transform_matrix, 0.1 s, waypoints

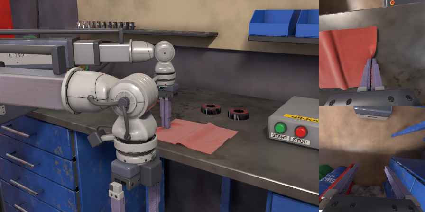R 729 36 913, 0 0 -100, 0 100 0, 80. L 477 489 913, 2 0 -100, -100 0 -2, 2. Camera 1035 -325 1279, -56 78 -29, 81 58 -1
right matrix: -1.000 -0.001 0.000 0.729 -0.001 1.000 -0.001 0.036 0.000 -0.001 -1.000 0.913; gripper: 0.080
left matrix: -0.002 -1.000 0.024 0.477 -1.000 0.002 0.002 0.489 -0.002 -0.024 -1.000 0.913; gripper: 0.002

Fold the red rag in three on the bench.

right matrix: -1.000 -0.001 0.000 0.730 -0.001 1.000 0.000 0.037 0.000 0.000 -1.000 0.919
left matrix: -0.003 -1.000 0.030 0.478 -1.000 0.003 -0.002 0.490 0.002 -0.030 -1.000 0.919; gripper: 0.004
